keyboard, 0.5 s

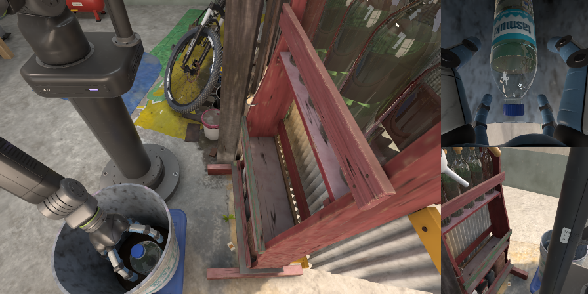R -224 675 121, 52 80 -30, 84 -42 34, 130, tips 0 -71 147, 71 0 147, 0 74 146, -73 0 146. Camera 784, 2 80 59, 100 -2 0

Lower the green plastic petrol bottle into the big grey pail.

> a10 r119 w5 x1
